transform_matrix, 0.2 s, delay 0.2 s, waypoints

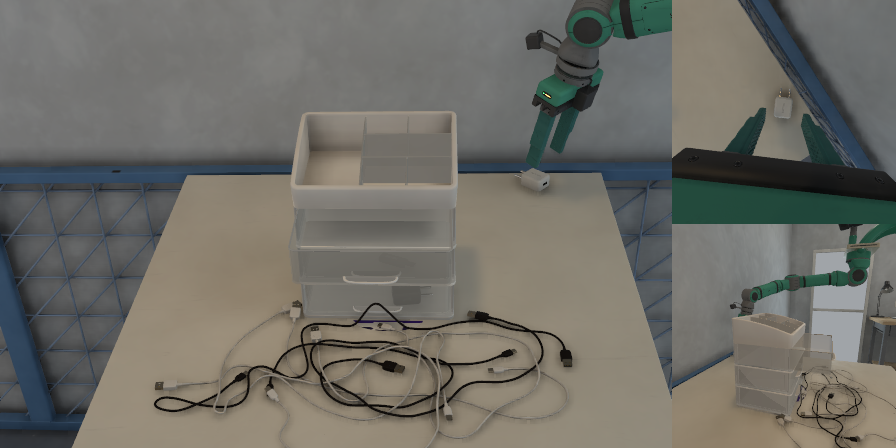R 695 463 77, 16 18 -97, 74 -67 -1, 62. Camera -796 681 905, 83 10 -55, 8 -100 -5
matrix: 0.655 0.739 0.159 0.695 0.716 -0.674 0.183 0.463 0.242 -0.006 -0.970 0.077; gripper: 0.062

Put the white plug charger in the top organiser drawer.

matrix: 0.631 0.760 0.159 0.700 0.735 -0.650 0.192 0.468 0.249 -0.004 -0.969 0.047; gripper: 0.059
